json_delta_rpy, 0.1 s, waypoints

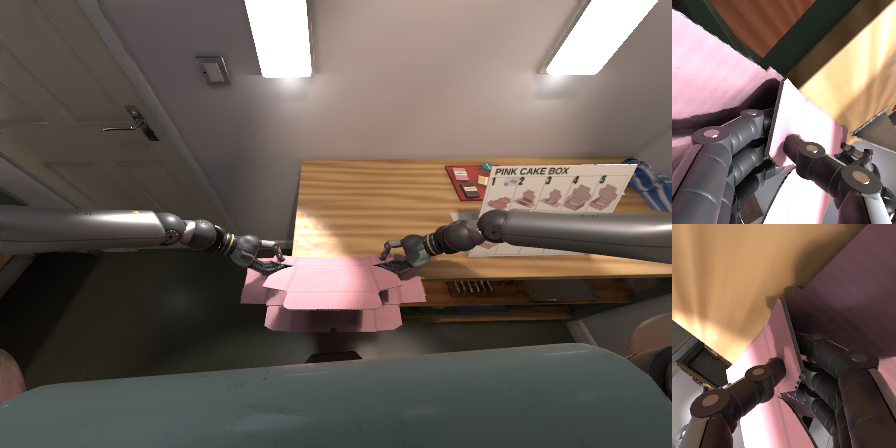R 438 -181 866, 14 65 -74, -74 -43 -52, 0, tips 0 -6 144, 23 8 146, 0 8 146, -23 7 146. L 456 151 864, -2 -73 -68, 64 -54 55, 0, tips 0 8 143, 23 -8 147, 0 -6 146, -23 -5 146. Base. Head -4 54. Camera 124 -5 1503, 59 -4 -81, -7 -100 0

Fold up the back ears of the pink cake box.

{"right": {"position": {"x": 8.7, "y": -1.1, "z": -0.5}, "rotation": {"roll": 4.3, "pitch": 7.4, "yaw": -3.7}, "thumb": {"thumb_x": 0.0, "thumb_y": 24.9, "thumb_z": -15.0}, "index": {"index_x": 0.0, "index_y": -24.0, "index_z": -14.0}, "middle": {"middle_x": 0.0, "middle_y": -18.1, "middle_z": -9.9}, "ring": {"ring_x": 0.0, "ring_y": -13.0, "ring_z": -6.0}}, "left": {"position": {"x": 8.1, "y": 1.1, "z": -2.4}, "rotation": {"roll": -3.2, "pitch": 7.5, "yaw": 4.3}, "thumb": {"thumb_x": 0.0, "thumb_y": -24.9, "thumb_z": -14.0}, "index": {"index_x": 0.0, "index_y": 24.6, "index_z": -14.5}, "middle": {"middle_x": 0.0, "middle_y": 18.0, "middle_z": -9.3}, "ring": {"ring_x": 0.0, "ring_y": 11.0, "ring_z": -6.0}}, "base": {"forward": 0.1, "left": -0.4, "turn_left": 0.0}, "head": {"pan": 0.7, "tilt": -0.2}}
